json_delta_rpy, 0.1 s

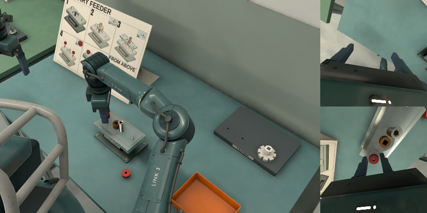R 464 53 85, 0 0 -100, -93 -36 0, 36. L 473 396 179, 0 0 -100, 0 -100 0, 110. Base. Camera -117 -350 874, 63 23 -74, 35 -94 0

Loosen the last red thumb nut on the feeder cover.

{"right": {"position": {"x": -0.2, "y": -0.3, "z": -0.7}, "rotation": {"roll": 0.0, "pitch": 0.0, "yaw": -11.7}}}
